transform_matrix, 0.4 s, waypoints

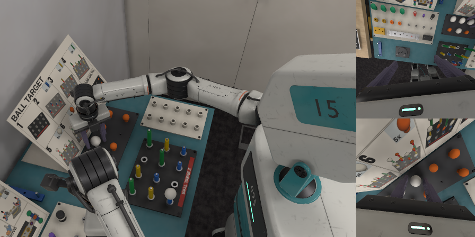R 596 -381 883, 0 0 -100, -88 -48 0, 52. L 470 59 1216, 0 0 -100, 0 -100 0, 128. Camera 374 313 1949, -7 -60 -80, -100 4 6
right matrix: 0.483 -0.876 0.002 0.596 -0.876 -0.483 0.003 -0.381 -0.001 -0.003 -1.000 0.883; gripper: 0.052
left matrix: 1.000 0.001 0.000 0.470 0.001 -1.000 0.000 0.059 0.000 0.000 -1.000 1.216; gripper: 0.128

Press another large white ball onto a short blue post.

right matrix: 0.481 -0.877 0.001 0.596 -0.877 -0.481 -0.004 -0.381 0.004 0.001 -1.000 0.882; gripper: 0.026
left matrix: 1.000 0.002 0.000 0.470 0.002 -1.000 0.000 0.059 0.000 0.000 -1.000 1.216
